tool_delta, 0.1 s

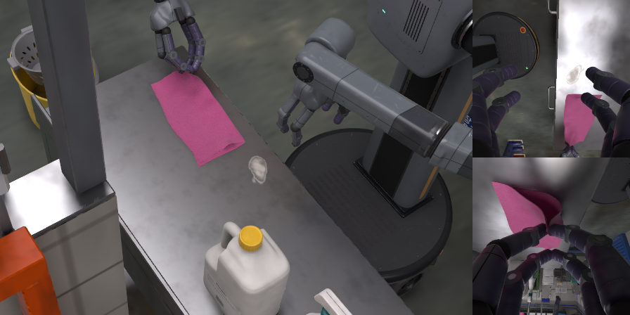R -16 1535 1343, 35 76 -54, 82 4 57, 0, tips 22 -12 177, 22 7 175, -22 6 176, -22 -6 176. L 272 1413 1082, 0 100 0, -83 0 -56, 99, tips 22 59 176, 22 -59 176, -22 -59 176, -22 59 176. Camera 2453, 6 82 57, 100 -7 0

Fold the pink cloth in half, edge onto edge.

R490499496497499502501t500528485i500465479m500465478r500535478 L500500500500500500501t500500500i500500500m500500500r500500500
